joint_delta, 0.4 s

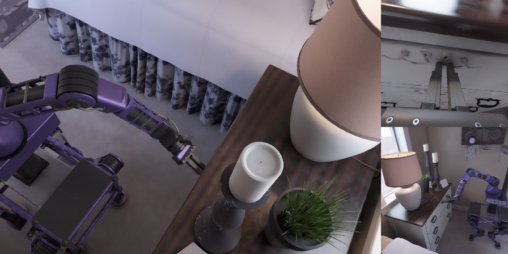R joints -29 58 9 96 -124 46 -36, 641 287 128, 86 -6 -51, -3 -100 8, 9. Torso joints 48. Camera 750 -117 1221, -21 43 -88, 86 51 5

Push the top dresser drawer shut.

R498500501504498504504506
